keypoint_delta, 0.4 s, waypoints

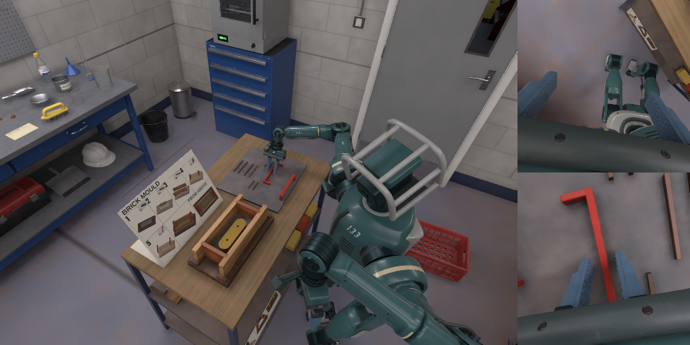R 70 1098 1165, -17 93 -33, -89 0 46, 30. L 119 731 319, 0 100 0, -11 0 99, 110. Base. Camera 1135, 0 69 72, 100 0 0

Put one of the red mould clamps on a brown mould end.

R498507497501499501501499501 L500500500 B500500500
